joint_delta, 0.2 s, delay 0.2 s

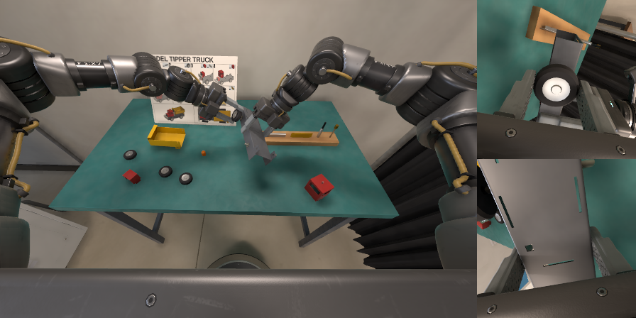R joints 95 27 -87 94 -63 21 -24, 545 -50 146, -8 57 -82, 12 -81 -58, 70. L joints 104 28 -113 93 -17 21 -1, 608 12 181, 12 -80 -59, 8 -58 81, 49. Torso joints 705. Base. Head 0 52. Camera 126 0 534, 62 0 -79, 0 -100 0

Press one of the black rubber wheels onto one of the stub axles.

R500500500500500500500490 L496496501497501497500490 B500500500
